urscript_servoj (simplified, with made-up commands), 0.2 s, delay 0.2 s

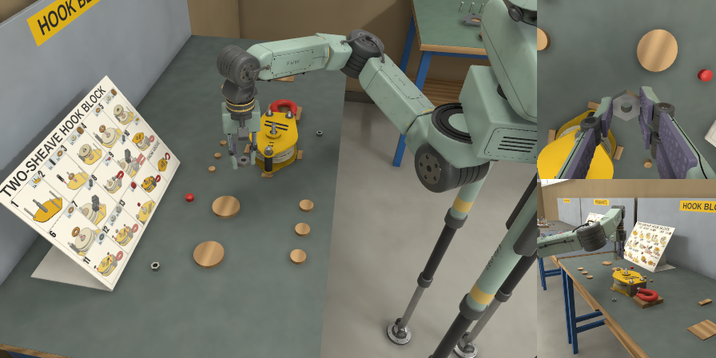R joints 59 103 -75 106 -73 100 -56, 688 -30 955, 0 0 -100, 96 29 0, 30. Torso joints 618. Base. Camera 483 713 1603, 14 -72 -68, -98 -18 0
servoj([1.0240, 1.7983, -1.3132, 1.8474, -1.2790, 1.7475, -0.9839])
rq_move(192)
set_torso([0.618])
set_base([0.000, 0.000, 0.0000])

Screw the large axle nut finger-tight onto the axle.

servoj([1.2567, 1.8411, -1.2902, 1.8514, -1.2283, 1.7571, -1.4959])
rq_move(226)
set_torso([0.617])
set_base([0.000, 0.000, -0.0001])
